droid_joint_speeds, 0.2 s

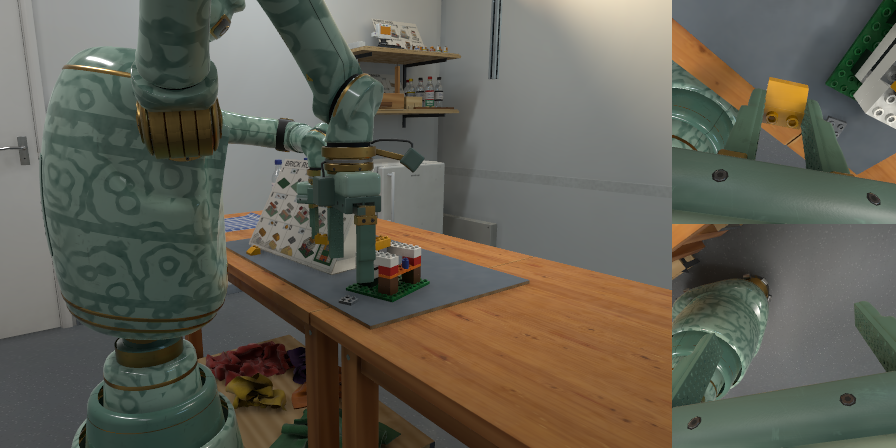R joints 14 138 -24 144 125 -50 46, 294 -373 206, 0 0 -100, 0 -100 0, 110. L joints 94 34 -92 124 -133 106 -75, 388 102 133, 0 -1 -100, 74 -67 1, 30. Torso joints 255. Base. Camera 91 -982 386, 28 94 -20, 96 -29 -1

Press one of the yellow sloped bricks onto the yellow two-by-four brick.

[0.00, 0.00, 0.00, 0.00, 0.00, 0.00, 0.00, 0.00, 0.36, -0.15, 0.12, -0.54, 0.37, 0.10, -0.81, 0.81, 0.000, 0.000, 0.000, 0.00]
